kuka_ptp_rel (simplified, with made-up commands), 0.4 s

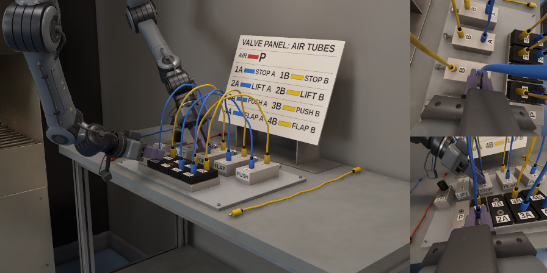R joints -5 30 -87 69 45 19 33, 205 -66 71, 68 64 -35, 69 -73 0, 13. L joints 8 29 -69 85 0 -27 30, 333 31 68, 41 -44 -80, -73 -68 1, 13. Torso joints 745. Base. Camera 428 -1407 472, -6 97 -25, 100 6 -1

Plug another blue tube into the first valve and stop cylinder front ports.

R: GRIP(25.3)
L: GRIP(28.9)
